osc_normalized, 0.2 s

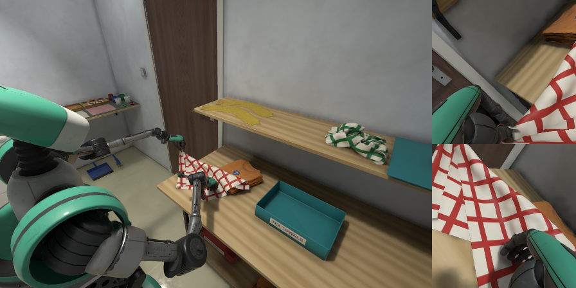R 571 -29 27, 1 1 -100, 94 33 2, 56, tips 15 11 125, 21 82 126, 4 82 125, -12 82 122, -28 84 109. L 707 327 88, 23 -10 -97, -90 36 -25, 0, tips 14 -42 125, 22 -48 125, 2 -47 125, -13 -47 122, -28 -48 109. Base. Camera 45 -592 786, 63 59 -51, 67 -74 -1

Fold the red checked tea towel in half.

[0.007, 0.007, -0.070, 0.000, 0.001, -0.012, -0.16, 0.000, 0.000, 0.000, 0.000, 0.000, 0.000, 0.000, 0.000, 0.000, 0.000, 0.000, 0.000, 0.000, 0.000, 0.000, 0.000, 0.000, 0.000, 0.000, 0.000, 0.000, 0.99, 0.000, 0.000, 0.000, 0.000, 0.000, 0.000, 0.000, 0.000, 0.000, 0.000, 0.000, 0.000, 0.000, 0.000, 0.000, 0.000, 0.000, 0.000]
